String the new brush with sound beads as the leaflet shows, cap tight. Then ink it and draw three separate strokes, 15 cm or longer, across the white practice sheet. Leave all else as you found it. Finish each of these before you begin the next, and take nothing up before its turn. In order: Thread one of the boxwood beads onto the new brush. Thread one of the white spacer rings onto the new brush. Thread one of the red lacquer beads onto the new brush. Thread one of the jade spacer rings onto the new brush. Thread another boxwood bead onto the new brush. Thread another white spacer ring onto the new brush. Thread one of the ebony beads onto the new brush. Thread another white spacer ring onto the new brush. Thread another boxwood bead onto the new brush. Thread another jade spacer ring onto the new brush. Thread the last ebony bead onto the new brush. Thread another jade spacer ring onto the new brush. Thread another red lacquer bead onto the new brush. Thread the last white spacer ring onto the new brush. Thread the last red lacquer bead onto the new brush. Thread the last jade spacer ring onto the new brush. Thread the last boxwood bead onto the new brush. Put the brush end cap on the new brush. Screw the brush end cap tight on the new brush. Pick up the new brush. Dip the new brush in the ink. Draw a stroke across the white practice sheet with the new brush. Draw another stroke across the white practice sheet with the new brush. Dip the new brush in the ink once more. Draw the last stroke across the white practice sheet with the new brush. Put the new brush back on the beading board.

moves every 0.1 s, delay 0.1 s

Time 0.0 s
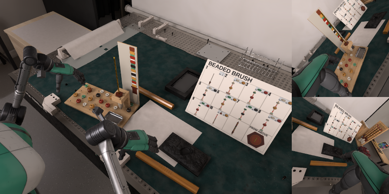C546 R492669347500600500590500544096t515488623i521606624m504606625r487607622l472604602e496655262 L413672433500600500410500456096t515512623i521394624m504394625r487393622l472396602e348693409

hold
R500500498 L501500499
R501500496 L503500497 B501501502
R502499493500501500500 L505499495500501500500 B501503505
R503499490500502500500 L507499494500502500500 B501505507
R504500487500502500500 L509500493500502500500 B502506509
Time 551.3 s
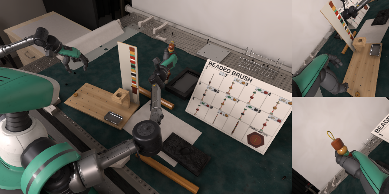C546 R525657486475497597596486524000t552584580i521546575m506539565r490537560l472589609e502656351 L415669460500600500407500464056t515489624i524418625m506418625r490460566l479461559e314652452

hold
hold
hold
hold
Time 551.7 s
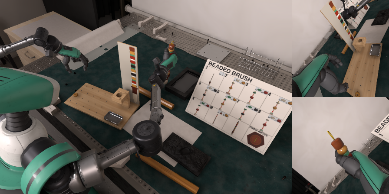C546 R525657486475497597596486524000t552584579i521546575m506539565r490536560l472589609e502656351 L415669460500600500407500464056t515489624i524418625m506418625r490460566l479461559e314652452

hold
hold
hold
hold
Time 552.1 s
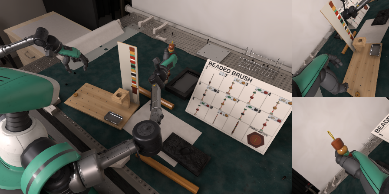C546 R525657486475497597596486524000t552584580i521546575m506539565r490536560l472589609e502656351 L415669460500600500407500464056t515489624i524418625m506418625r490460566l479461559e314652452

Rr500503498
hold
Rr500503497
hold
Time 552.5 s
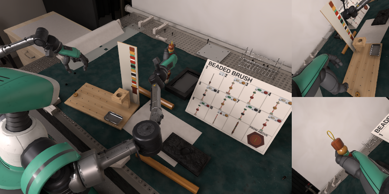C546 R525657486475497597596486524000t552584580i521546576m506539565r490537561l472589609e502656351 L415669460500600500407500464056t515489624i524418625m506418625r490460566l479461559e314652452

hold
Rr499502497
hold
hold
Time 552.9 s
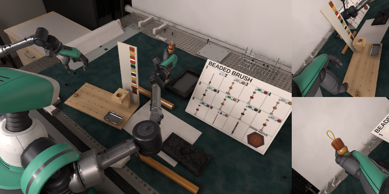C546 R525657486475497597596486524000t552584580i521546575m506539565r490536560l472589609e502656351 L415669460500600500407500464056t515489624i524418625m506418625r490460566l479461559e314652452

Rr500503497
hold
Rr501503497
hold
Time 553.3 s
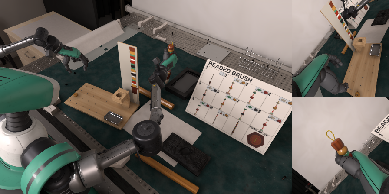C546 R525657486475497597596486524000t552584580i521546575m506539565r490536560l472589609e502656351 L415669460500600500407500464056t515489624i524418625m506418625r490460566l479461559e314652452

hold
hold
Rr499503497
hold
